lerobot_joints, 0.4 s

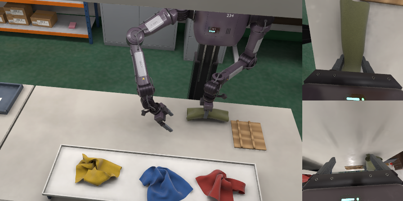R joints 63 54 -105 75 -34 33 24, 462 -225 861, -1 67 -74, -100 -1 0, 110. L joints 0 1 -44 94 15 -92 -60, 358 -19 851, 0 0 -100, 100 2 0, 50. Torso joints 865. Base. Camera 1524 -283 2130, -69 -4 -72, -9 100 3
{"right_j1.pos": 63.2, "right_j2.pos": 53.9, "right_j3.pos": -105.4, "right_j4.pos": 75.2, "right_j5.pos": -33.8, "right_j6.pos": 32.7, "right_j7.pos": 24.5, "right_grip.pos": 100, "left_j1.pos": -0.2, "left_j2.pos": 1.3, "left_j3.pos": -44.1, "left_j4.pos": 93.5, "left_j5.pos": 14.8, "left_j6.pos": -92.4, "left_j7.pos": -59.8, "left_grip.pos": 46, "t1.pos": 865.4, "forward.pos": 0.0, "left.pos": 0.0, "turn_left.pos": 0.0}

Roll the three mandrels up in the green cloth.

{"right_j1.pos": 63.1, "right_j2.pos": 53.9, "right_j3.pos": -105.4, "right_j4.pos": 75.2, "right_j5.pos": -33.8, "right_j6.pos": 32.7, "right_j7.pos": 24.5, "right_grip.pos": 100, "left_j1.pos": 1.5, "left_j2.pos": -0.9, "left_j3.pos": -41.7, "left_j4.pos": 89.1, "left_j5.pos": 13.7, "left_j6.pos": -90.6, "left_j7.pos": -61.0, "left_grip.pos": 37, "t1.pos": 865.6, "forward.pos": 0.1, "left.pos": 0.0, "turn_left.pos": 0.0}
